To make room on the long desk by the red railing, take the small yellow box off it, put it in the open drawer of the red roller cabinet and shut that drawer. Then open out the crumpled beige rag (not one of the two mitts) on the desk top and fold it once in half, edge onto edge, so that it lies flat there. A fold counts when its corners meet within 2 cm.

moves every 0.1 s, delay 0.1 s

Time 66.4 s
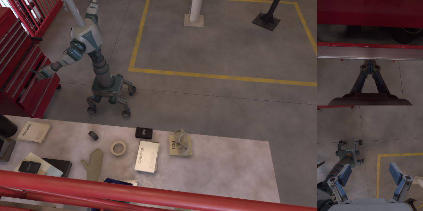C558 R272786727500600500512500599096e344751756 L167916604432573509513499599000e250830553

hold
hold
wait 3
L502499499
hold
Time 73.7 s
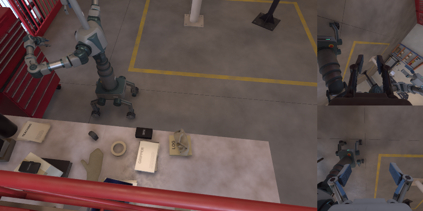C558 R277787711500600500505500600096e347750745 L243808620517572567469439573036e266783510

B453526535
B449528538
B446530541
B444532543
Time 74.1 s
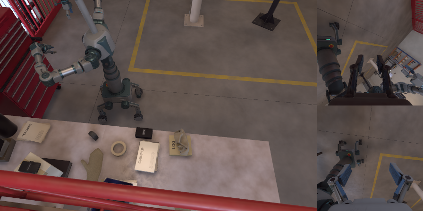C558 R286786691500600500494500600096e352750732 L262808597510572569462439569036e296783490

B441533544
B438534546
B437535548
L502498501500500500500 B435535549
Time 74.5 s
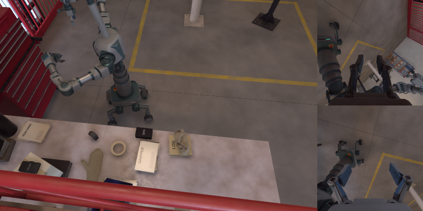C558 R301786666500600500481500598096e361751716 L289808570501572569453439564036e337783469

B435535549
B434536549
B435536549
B435536548
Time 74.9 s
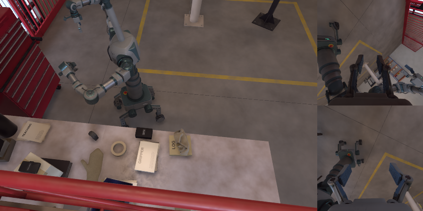C558 R321786641500600500467500594096e372751700 L323808545491572569444439556036e385783452

B436535548
B438534547
B440533545
B443532543
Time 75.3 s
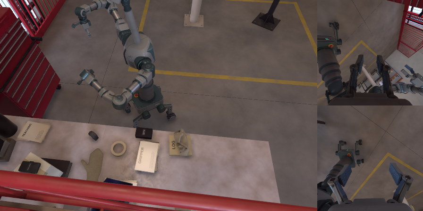C558 R344786620500600500454500589096e386751685 L360808525481572567437439547036e434783442

B446530541
B448529539
B452527536
B457525533
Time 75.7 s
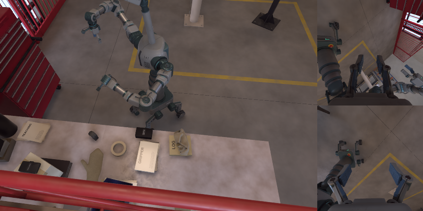C558 R366786605500600500443500582096e400751675 L394808512473572564431439539036e478783439

B461522530
B465520526
B470517523
B476514519
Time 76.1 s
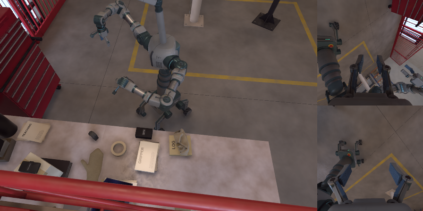C558 R383786595500600500436500577096e411751668 L420808506467572561428439533036e510783441

B481511515
B486508510
L500499501 B491505506
B496503503
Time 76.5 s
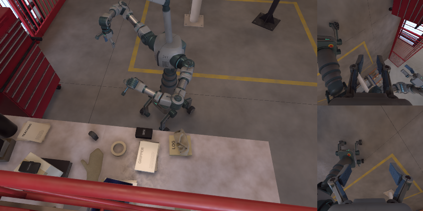C558 R392786591500600500432500574096e416751665 L433808503464572560427439529036e526783442

B501504504
B504510508
B507518513
B509526519
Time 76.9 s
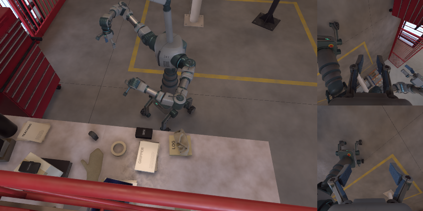C558 R393787589500600499431501573096e417751662 L435808502463572559426439529036e530783441

B512533524
B514540529
B516546534
B517551539
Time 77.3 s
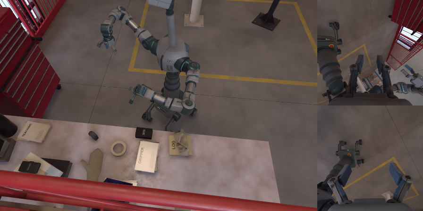C558 R399786566500600500426501568096e418749641 L447808482459572556424439523036e547783428

B518555543
B519559546
B521563548
B522566550
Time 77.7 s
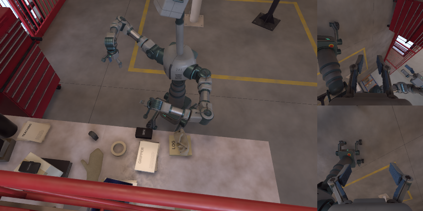C558 R412786528500600500418500558096e421750605 L470808451453572551422439514036e576783410

B522569552
B522569552
B522569553
B522568552
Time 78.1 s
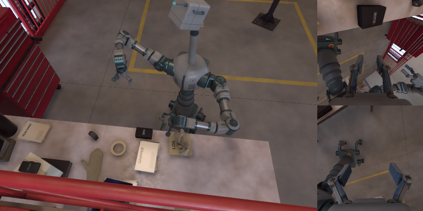C558 R434786485500600500411500545096e431750562 L504808417445572543421439501036e613783393

B521566550
B521563548
B520560546
B518556543
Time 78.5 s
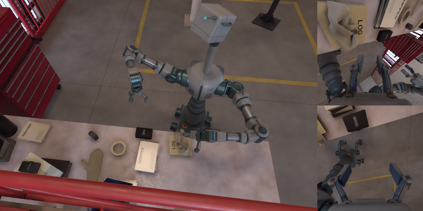C558 R463786446500600500405500531096e448751522 L542808389439572534422439489036e653783382

B516551539
B515546535
B514539530
B512532525
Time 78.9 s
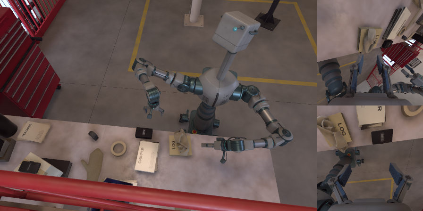C558 R489786419500600500402500519096e465751493 L574808372436572527423439480036e685783378

B509525519
B506518514
B503510508
hold
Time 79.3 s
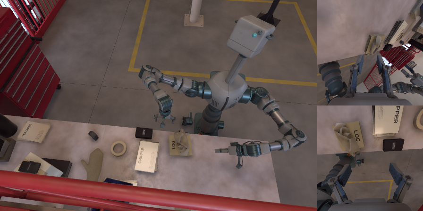C558 R504786406500600500401500513096e475751478 L592808364434572523425439476036e701783377

hold
hold
hold
hold
